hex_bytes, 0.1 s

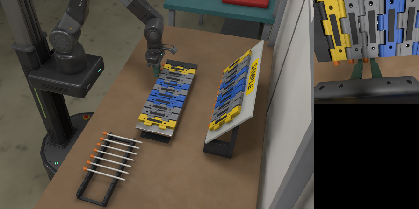R -11 933 1147, 5 100 -2, -30 0 -95, 19. Base. Camera 1009, -1 70 71, 100 1 0

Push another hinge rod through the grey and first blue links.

791871775800800800D42800800800
